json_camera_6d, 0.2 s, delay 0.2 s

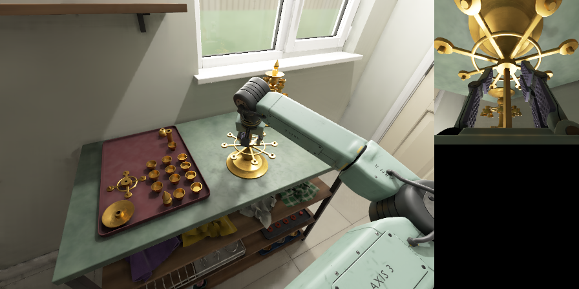R 122 -20 663, 15 39 91, -94 -21 25, 47. Base. Camera 521, 0 -79 -62
{"arm": {"position": [0.122, -0.020, 0.663], "rotation": [-0.293, 0.895, -0.337, -0.944, -0.215, 0.249], "gripper": 0.047}, "base": [0.000, 0.000, 0.000]}

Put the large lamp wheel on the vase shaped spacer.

{"arm": {"position": [0.117, -0.027, 0.641], "rotation": [-0.292, 0.895, -0.338, -0.944, -0.214, 0.250], "gripper": 0.047}, "base": [0.000, 0.000, 0.000]}
